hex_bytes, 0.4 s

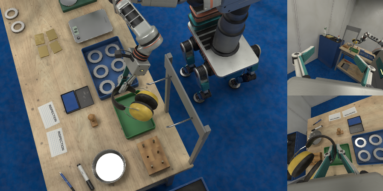R -148 1107 523, -47 80 -36, -42 16 89, 11. L 862 938 893, -59 13 -80, -81 -2 59, 144. Camera 2249, -5 91 40, 100 5 0

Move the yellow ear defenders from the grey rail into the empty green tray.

64F8DF947669698AE1FFF800800800800800800000
